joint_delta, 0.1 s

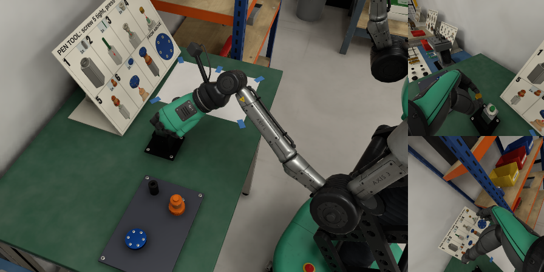R joints 31 -13 -18 130 -11 -93 93, 507 -31 447, 61 74 -29, 70 -67 -24, 96, tips 15 -12 123, 21 106 124, 4 106 125, -13 107 122, -28 104 102. L joints 14 19 -4 108 -17 -82 99, 556 357 170, 63 -9 -77, -13 -99 1, 5, tips 16 -32 124, 16 -59 126, 6 -45 63, -10 -42 56, -22 -41 51. Torso joints 345. Base. Camera 108 764 841, 38 -50 -78, -79 -61 0

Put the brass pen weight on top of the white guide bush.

R500500500501500500500500t500500500 L541472465459474502512495t501489497i502511496m500500500r500500500l501501500 B500500500
